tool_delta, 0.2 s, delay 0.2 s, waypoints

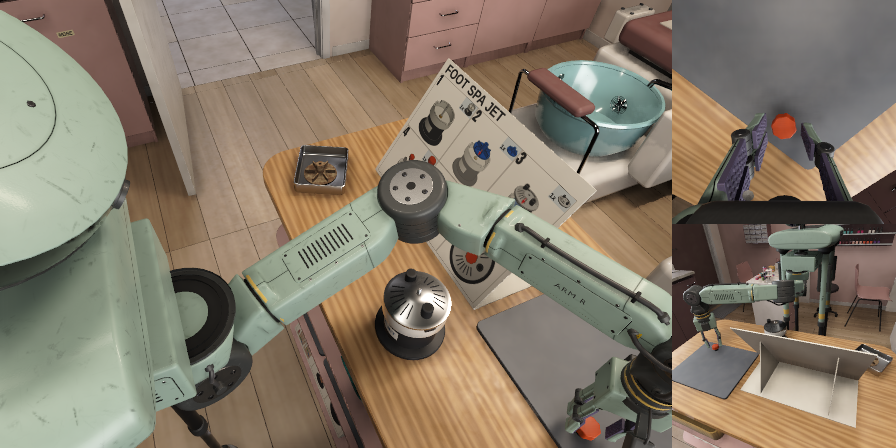R 387 697 205, 0 100 0, 91 0 -42, 44. Base. Camera 752, 0 76 65, 100 0 0

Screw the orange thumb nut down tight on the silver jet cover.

R500500512500500500500 B500500500
